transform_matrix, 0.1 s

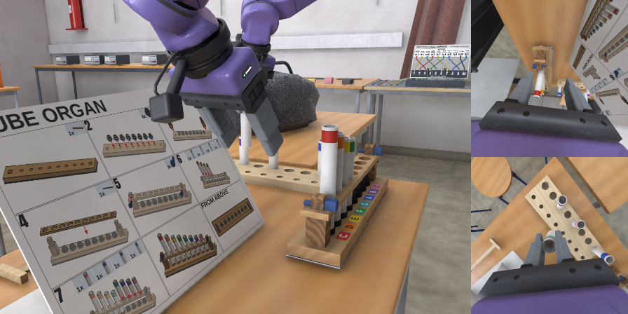R 624 -197 192, 28 -13 -95, -45 -89 -1, 24. L 380 180 216, -7 -57 -82, 99 -11 0, 62. Base. Camera 117 603 330, 54 -80 -27, -83 -55 -2
right matrix: 0.847 -0.450 0.283 0.624 -0.429 -0.893 -0.135 -0.197 0.313 -0.007 -0.950 0.192; gripper: 0.024
left matrix: 0.089 0.994 -0.068 0.380 0.814 -0.112 -0.570 0.180 -0.575 -0.005 -0.818 0.216; gripper: 0.062
base: 0.000 0.000 0.000

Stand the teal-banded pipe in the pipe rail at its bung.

right matrix: 0.732 -0.639 0.234 0.566 -0.608 -0.769 -0.198 -0.191 0.307 0.003 -0.952 0.197; gripper: 0.000
left matrix: 0.089 0.994 -0.068 0.380 0.814 -0.112 -0.570 0.180 -0.574 -0.005 -0.819 0.216
